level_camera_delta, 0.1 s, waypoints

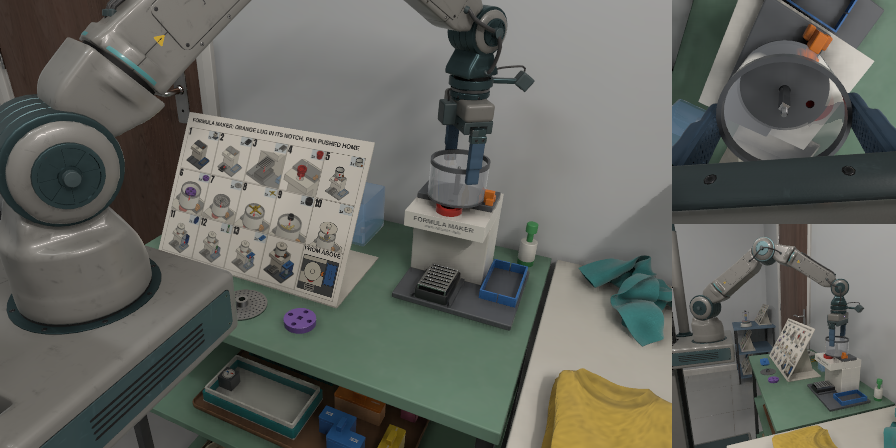R 216 346 861, 0 100 0, 13 1 -99, 100. Base. Camera 582, 0 47 88, 100 0 0

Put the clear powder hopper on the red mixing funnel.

R500500500500500500495 B501500501
